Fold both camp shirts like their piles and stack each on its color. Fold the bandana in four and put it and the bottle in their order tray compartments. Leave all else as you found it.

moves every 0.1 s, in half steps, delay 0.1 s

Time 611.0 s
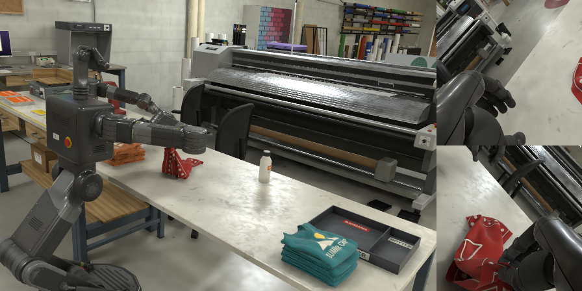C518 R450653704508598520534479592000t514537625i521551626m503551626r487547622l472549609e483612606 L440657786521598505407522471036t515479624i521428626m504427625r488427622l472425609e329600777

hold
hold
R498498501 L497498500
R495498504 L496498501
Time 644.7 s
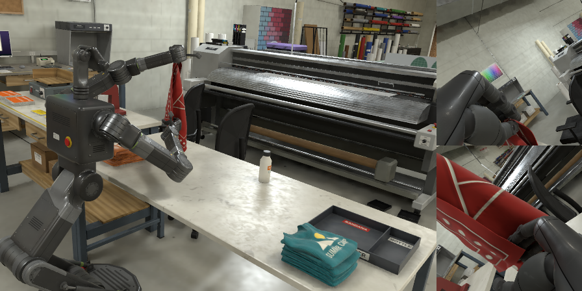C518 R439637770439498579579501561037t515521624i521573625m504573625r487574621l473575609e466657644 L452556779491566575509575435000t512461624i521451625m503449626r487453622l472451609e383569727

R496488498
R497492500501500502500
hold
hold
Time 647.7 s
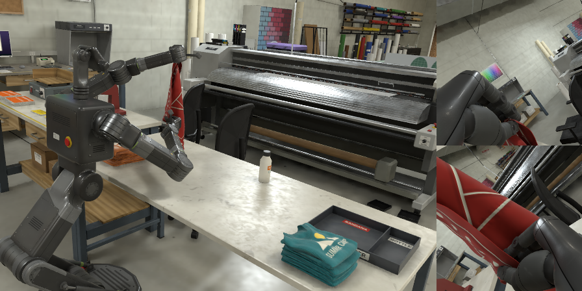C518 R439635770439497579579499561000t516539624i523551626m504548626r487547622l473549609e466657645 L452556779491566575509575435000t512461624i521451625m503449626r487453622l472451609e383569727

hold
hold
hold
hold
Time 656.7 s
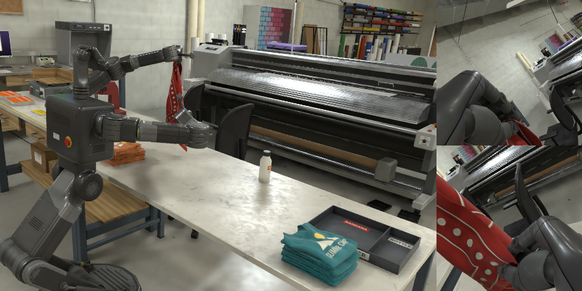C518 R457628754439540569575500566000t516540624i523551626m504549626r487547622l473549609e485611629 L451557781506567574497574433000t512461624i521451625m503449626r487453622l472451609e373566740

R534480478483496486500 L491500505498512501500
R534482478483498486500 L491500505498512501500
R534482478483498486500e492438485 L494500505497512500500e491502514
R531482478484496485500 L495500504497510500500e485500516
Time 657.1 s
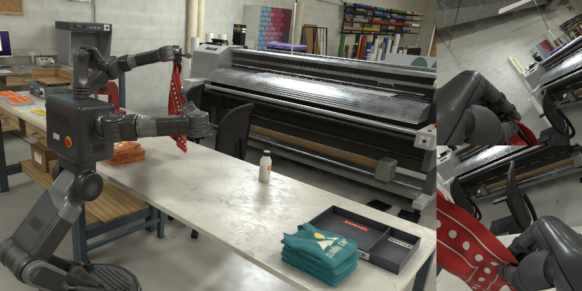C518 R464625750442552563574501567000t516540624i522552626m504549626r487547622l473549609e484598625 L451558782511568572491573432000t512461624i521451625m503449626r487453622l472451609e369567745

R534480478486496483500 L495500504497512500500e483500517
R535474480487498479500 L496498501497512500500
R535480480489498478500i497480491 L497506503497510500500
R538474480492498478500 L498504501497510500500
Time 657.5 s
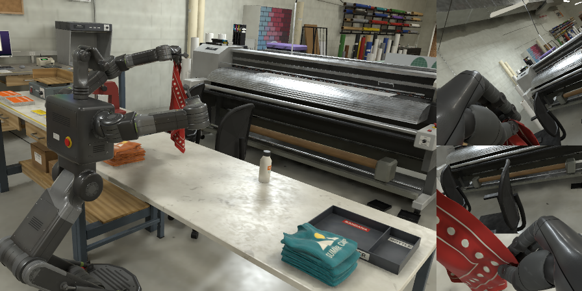C518 R471622745449564557573497569000t516540624i522552626m504549626r487547622l473549609e483592623 L451559783516569570486572432000t512461624i521451625m503449626r487453622l472451609e366567748

R541474480492498478500 L498506501497510503500
R542472482492500478500 L500506503496510501500
R541470486492500478500 L500508503496510501500
R541468486493500480500 L500510503497512500500
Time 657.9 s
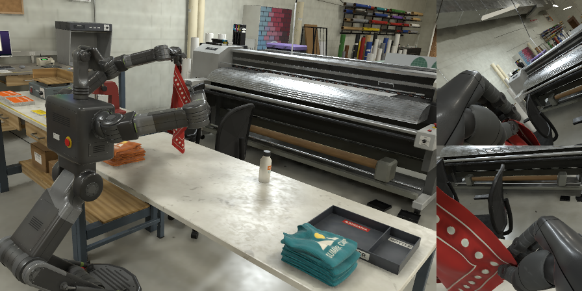C518 R480618742458574553572491569000t516540624i522552626m504549626r487547622l473549609e483590620 L452560783520571567481570431000t512461624i521452625m503449626r487453622l472451609e364568750

R541468486493498480500 L501512504497512500500
R539468484493498480500 L502512506496510501500
R539470484492500478500 L503512503496510501500
R541468483492500478500 L504512502496510501500
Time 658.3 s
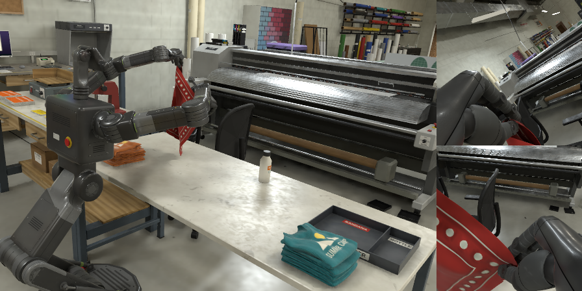C518 R489612739468581549569485571000t516540624i522552626m504549626r487547622l473549609e482588619 L454563784524573564475568431000t512461624i521452625m503449626r487453622l472451609e362570753

R541468486492500478500 L503514503497510500500
R539470490492498478500e495482504 L504516505496510501500
R536472493492498478500 L504516505496512501500
R535470491494500478500 L504516505496512501500
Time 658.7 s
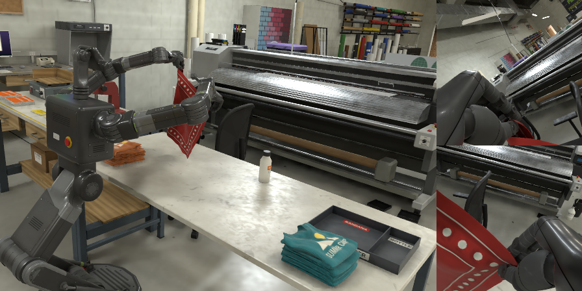C518 R498607737480588544566479572000t516540624i522552626m504549626r487547622l473549609e481584620 L455566784528575560470566431000t512461624i521452625m503449626r487453622l472451609e361571756

R533472490494502478500 L505518503497512503500
R533472492497504479500 L507518502497512503500
R534474494497506479500 L508518501497512503500
R533476495499508477500 L507522502496512501500
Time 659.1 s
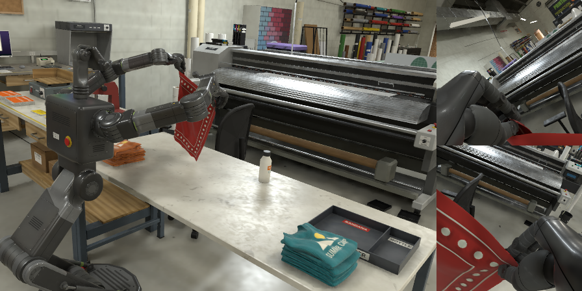C518 R505602735493591542564472571000t516540624i522552626m504549626r487547622l473549609e481583620 L457570784531576556464564433000t512461624i521452625m503449626r487453622l472451609e359574758

R532474494499508477500 L508526503494512502500
R531476496499508477500 L511530504494512502500
R533476498500506479500 L513532502495512504500
R531476499500506479500 L514534501497512503500
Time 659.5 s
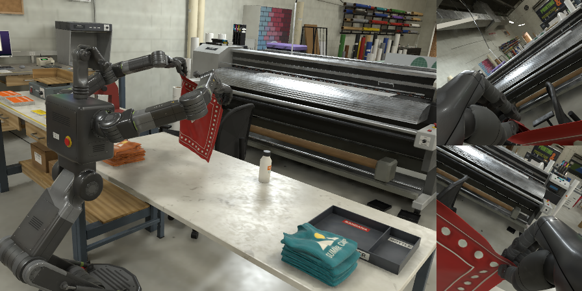C518 R513598734509591541563463569000t516540624i522552626m504549626r487547622l473549609e480581621 L460577785534579551457561434000t512461624i521452625m503449626r487453622l472451609e359578760

R530474498500508479500e492486507 L513534502496512501500e498516507
R530472498499508477500e492484507 L513534502496512501500
R530472498497508479500 L513536502494512502500
R528470499497506479500 L513534502495512504500
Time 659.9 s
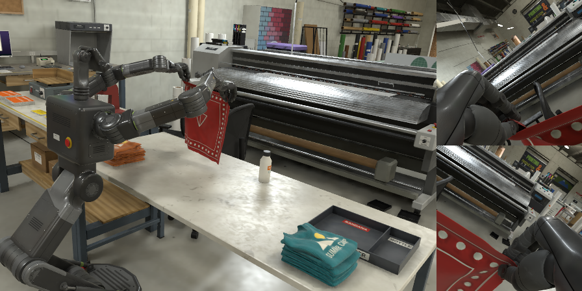C518 R520593734523589540560455566000t516540624i522551626m504549626r487547622l473549609e479578622 L464583785536581546451559436000t512461624i521452625m503449626r487453622l472451609e358581762

R527478500499506480500 L513538502495512504500
R523482499500506484500 L510528502
R516486500501504489500 L506518500497506500500
L502508499
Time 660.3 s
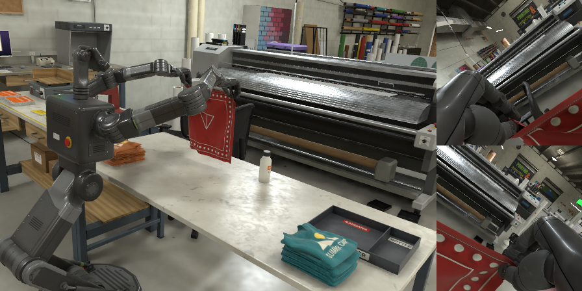C518 R525590734533586538557449564000t516540624i522551626m504549626r487547622l473549609e478577624 L467590785538583542446556437000t512461624i521452625m503449626r487453622l472451609e359584763

L497502500500502500500
hold
hold
hold
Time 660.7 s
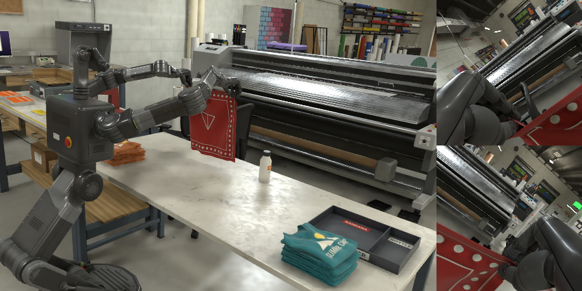C518 R525589734534586538557448564000t516540624i522551626m504549626r487547622l473549609e478577624 L467590785538583542446556438000t512461624i521452625m503449626r487453622l472451609e359585763

hold
hold
hold
hold
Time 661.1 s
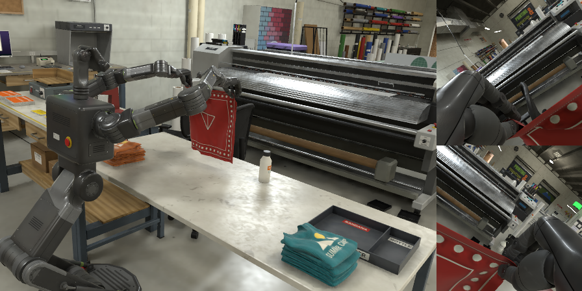C518 R525590734534586538557448564000t516540624i522551626m504549626r487547622l473549609e478577624 L467590785538583542446556438000t512461624i521452625m503449626r487453622l472451609e359585763

hold
hold
hold
hold
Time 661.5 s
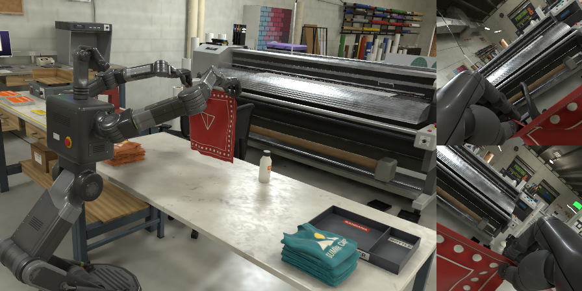C518 R525590734534586538557448564000t516540624i522551626m504549626r487547622l473549609e478577624 L467590785538583542446556438000t512461624i521452625m503449626r487453622l472451609e359585763

hold
hold
hold
hold
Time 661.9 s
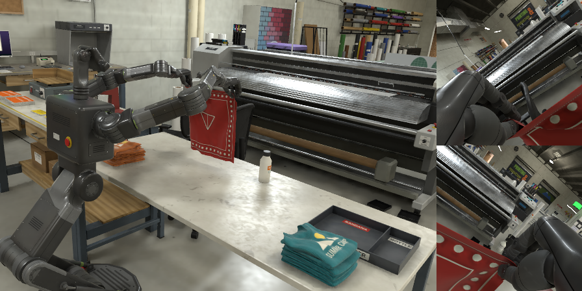C518 R525590734534586538557448564000t516540624i522551626m504549626r487547622l473549609e478577624 L467591785538583542446556438000t512461624i521452625m503449626r487453622l472451609e359585763

hold
hold
hold
hold
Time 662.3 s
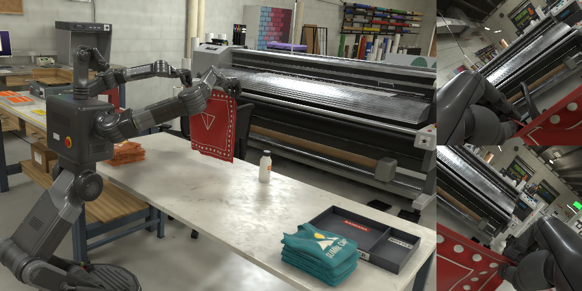C518 R525590734534586538557448564000t516540624i522551626m504549626r487547622l473549609e478577624 L467591785538583542446556438000t512461624i521452625m503449626r487453622l472451609e359585763

hold
hold
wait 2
R499498498 L494498502499496498500
R500500500 L495500504497494497500
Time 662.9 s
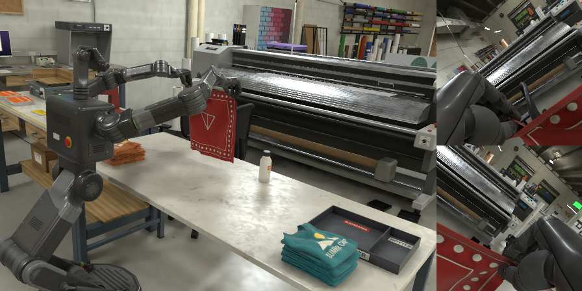C518 R525590734534586538557448564000t516540624i522551626m504549626r487547622l473549609e479577624 L467591785538583542446556437000t512461624i521452625m503449626r487453622l472451609e359585763

R501502502502500499500 L498502504495488494500
R500502503 L498504507495486491500
R501504504502500499500 L501504507494482490500
R501504504502500499500 L499506508492482488500
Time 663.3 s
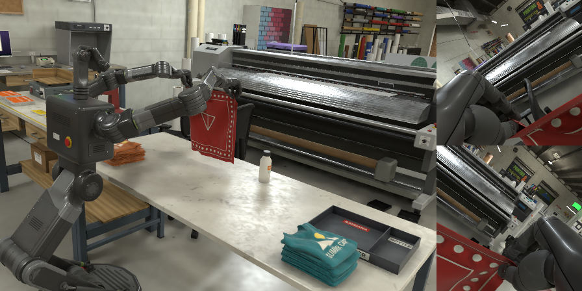C518 R526590735535585539556448564000t516540624i522551626m504549626r487547622l473549609e479578624 L468592786539582542455556431000t512461624i521452625m503449626r487453622l472451609e361586762

R502506506 L501504507491480489500
R501504507503500497500 L501504507491480489500
R501506507 L502504506492480488500
R500504506 L502506506492480488500
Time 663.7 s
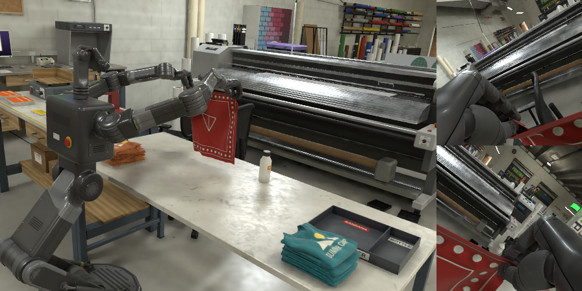C518 R527592736536584540556446563000t516540624i522551626m504549626r487547622l473549609e479579625 L469593787539582542468555423000t512461624i521452625m503449626r487453622l472451609e365587760

R500504503502500499500 L504506507492480488500
R498502504503500497500 L502504506494482490500
R500504506 L501504507494482490500
R501504507 L501504504492482488500
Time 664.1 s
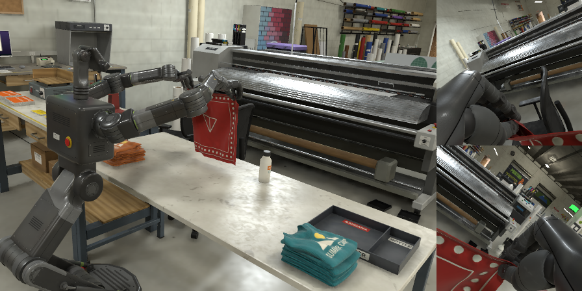C518 R528593737537583541555445562000t516540624i522551626m504549626r487547622l473549609e479580625 L470594789540581543482553417000t512461624i521452625m503449626r487453622l472451609e369588757

R501504507502500499500 L501504507491480489500
R500504506503500497500 L502506506491480489500
R501502504 L502506506492480488500
R501502504 L503506503492480488500e521498476
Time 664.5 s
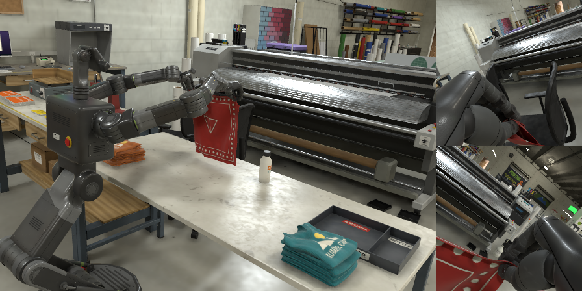C518 R529594738538582542555443562000t516540624i522551626m504549626r487547622l473549609e480581626 L471596790540581543498548412000t512461624i521452625m503449626r487453622l472451609e374589753

R501502504502500499500 L501504504492480488500e522490473
R500504506502500496500 L501504504492480488500e522486470
R502510506 L501508507491482489500e523496472
R501502507503500497500 L502500506492482488500
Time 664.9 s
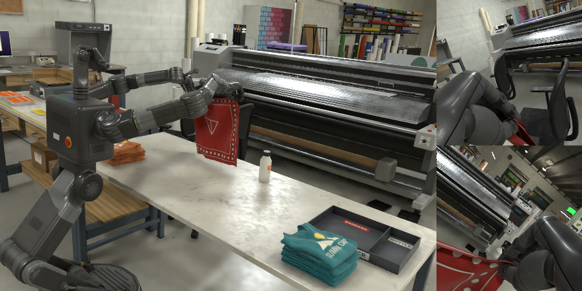C518 R530596740539582543554442561000t516540624i522551626m504549626r487547622l473549609e480582627 L472598791540580544513543411000t512461624i521452625m503449626r487453622l472451609e378588749

R501502507 L502504506492482488500
R501504504 L502506506492480488500
R501502504502500499500 L502504506491480489500
R501504504503500497500 L501504504492482491500
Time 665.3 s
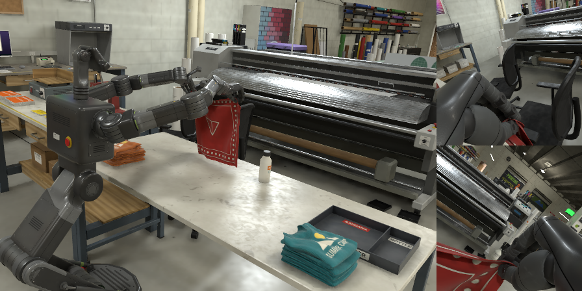C518 R531597741539581544554441560000t516540624i522551626m504549626r487547622l473549609e480583628 L473599792541580545527536411000t512461624i521452625m503449626r487453622l472451609e383588743

L500502503495486491500
R498502501 L497500503498490494500t506472487
hold
R496498501 L494498500499498498500
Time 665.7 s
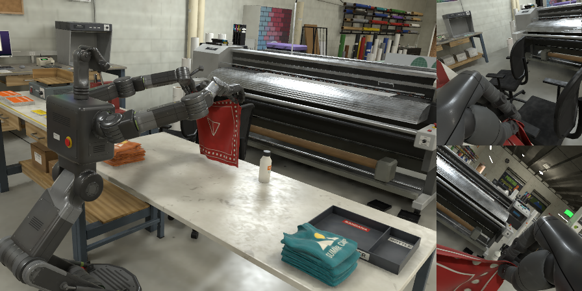C518 R531598741540580545553440560000t516540624i522551626m504549626r487547622l473549609e481583628 L474599793540579546535533412000t512461624i521452625m503449626r487453622l472451609e386589738

hold
hold
hold
hold
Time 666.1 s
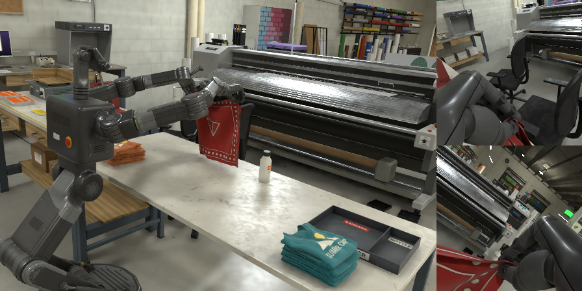C518 R531598741540580545553440560000t516540624i522551626m504549626r487547622l473549609e481583628 L474599793541579546535532412000t512461624i521452625m503449626r487453622l472451609e386589738

hold
hold
hold
hold
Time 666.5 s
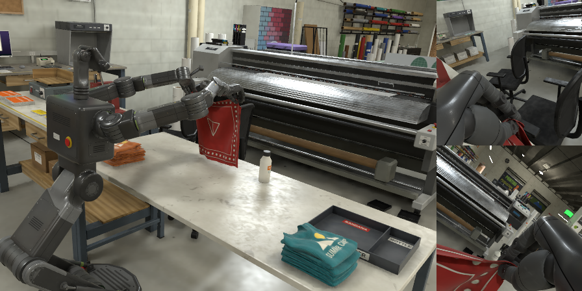C518 R531598741540580545553440560000t516540624i522551626m504549626r487547622l473549609e481583628 L474599793541579546535533412000t512461624i521452625m503449626r487453622l472451609e386589738

hold
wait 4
R499506498 L496506501
R500516497e500502500 L493518501498500501500
R500532494498500501500 L490534498497500503500
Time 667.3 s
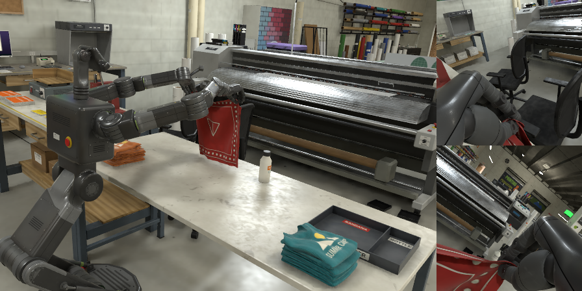C518 R531599741540580545553440560000t516540624i522551626m504549626r487547622l473549609e481584628 L474601793540579545535532412000t512461624i521452625m503449626r487453622l472451609e386590738

R501542492497500503500 L485542495495500504500
R498548486495500504500 L484544488494500502500
R494548481495500504500 L484546482493500504500
R488544471494500505500 L486544469494502505500e493514517
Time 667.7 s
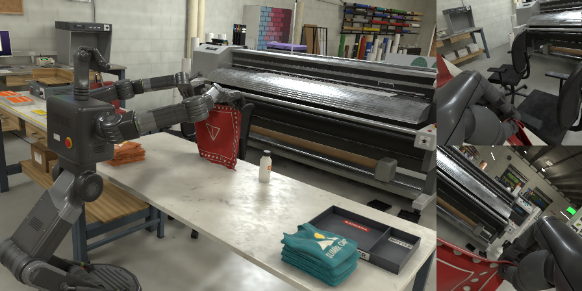C518 R532608739538582543554443561000t516540624i522551626m504549626r487547622l473549609e482587626 L472610791539582543534530411000t512461624i521451625m503449626r487453622l472451609e384594744

R486544462494500505500 L486542462494500505500
R484540458494500505500 L483540459494500505500
R483540459494500505500 L480540459494500505500
R481538460494500505500 L480540462494500505500
